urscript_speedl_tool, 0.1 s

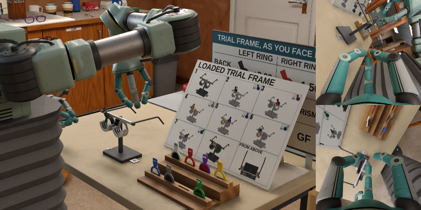R -61 434 1366, 21 97 -10, -81 12 -57, 29, tips 0 -22 146, 19 11 146, -20 11 146. L -274 529 1498, 78 11 -62, 9 -99 -6, 11, tips 0 14 147, 12 -7 146, -12 -7 146. Base. Camera 633, 0 31 95, 100 0 0

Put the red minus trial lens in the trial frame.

speedl(in_tool([0.145, -0.069, 0.060, -0.11, -0.24, -0.11]), a=5) # right
rq_move(217) # right
set_thumb([0.000, 0.012, -0.001]) # right
set_index([0.000, 0.000, 0.000]) # right
set_middle([0.000, 0.000, 0.000]) # right
speedl(in_tool([0.000, 0.000, 0.000, 0.00, 0.00, 0.00]), a=5) # left
rq_move(234) # left
set_thumb([0.000, 0.000, 0.000]) # left
set_index([0.000, 0.000, 0.000]) # left
set_middle([0.000, 0.000, 0.000]) # left
set_base([0.000, 0.000, 0.00])
